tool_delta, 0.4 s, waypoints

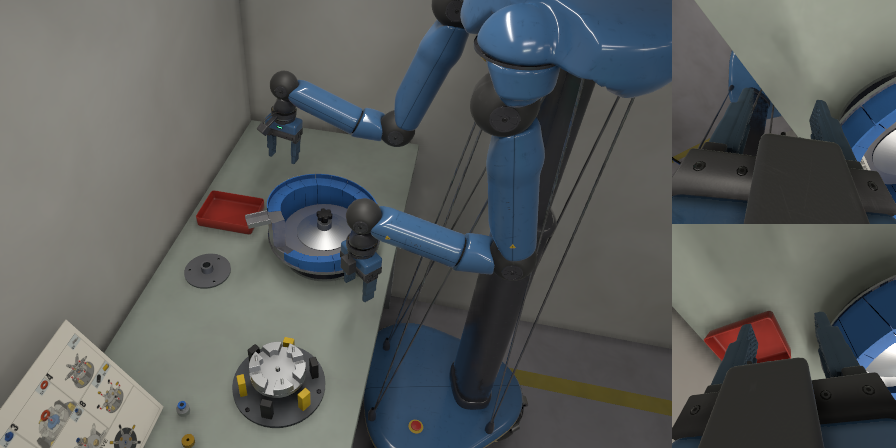R -135 982 1357, -5 100 0, 91 5 -41, 62. L 71 1030 901, 0 100 1, -58 -1 82, 62. Base. Camera 1159, 1 68 73, 100 -2 0

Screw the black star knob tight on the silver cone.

R514487550494503502500 L500500500 B500499500
